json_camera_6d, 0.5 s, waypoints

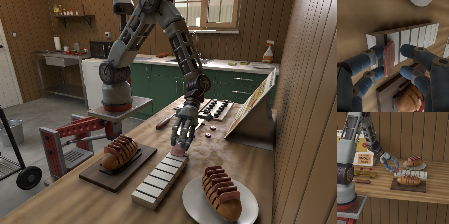R 42 119 743, -31 89 -33, -30 -42 -86, 22, tips 18 -19 147, 18 19 147, -18 19 146, -18 -19 147. Camera 446, 1 -93 -37
{"arm": {"position": [0.042, 0.119, 0.743], "rotation": [0.902, 0.168, -0.398, -0.301, -0.418, -0.857], "gripper": 0.022, "thumb": [0.018, -0.019, 0.147], "index": [0.018, 0.019, 0.147], "middle": [-0.018, 0.019, 0.146], "ring": [-0.018, -0.019, 0.147]}}

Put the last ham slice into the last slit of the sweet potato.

{"arm": {"position": [0.042, 0.118, 0.743], "rotation": [0.902, 0.168, -0.398, -0.301, -0.418, -0.857], "gripper": 0.014, "thumb": [0.018, -0.014, 0.147], "index": [0.018, 0.014, 0.147], "middle": [-0.018, 0.014, 0.146], "ring": [-0.018, -0.014, 0.147]}}
